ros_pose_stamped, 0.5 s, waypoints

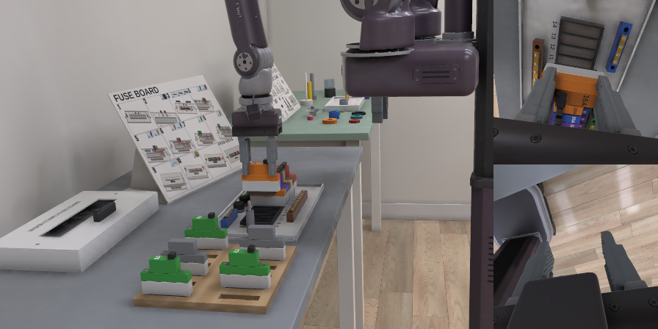R 186 -425 132, 0 0 -100, 0 -100 0, 58. L 317 149 116, 0 1 -100, 99 15 0, 44. Base. Camera -186 1347 427, 40 -89 -22, -92 -39 -6
right_pose: {position: {x: 0.1859, y: -0.4255, z: 0.1317}, orientation: {x: -1.000, y: 0.002, z: 0.000, w: 0.002}}
right_gripper: {position: 0.0576}
left_pose: {position: {x: 0.3174, y: 0.1494, z: 0.1165}, orientation: {x: -0.652, y: -0.758, z: -0.002, w: 0.002}}
left_gripper: {position: 0.0444}
base: {forward: 0.0000, left: 0.0000, turn_left: 0.000}

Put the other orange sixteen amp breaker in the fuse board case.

right_pose: {position: {x: 0.1858, y: -0.4255, z: 0.1314}, orientation: {x: -1.000, y: 0.002, z: 0.000, w: 0.002}}
left_pose: {position: {x: 0.3236, y: 0.1118, z: 0.0857}, orientation: {x: -0.653, y: -0.758, z: 0.000, w: -0.002}}
left_gripper: {position: 0.0345}
base: {forward: 0.0000, left: 0.0001, turn_left: 0.000}
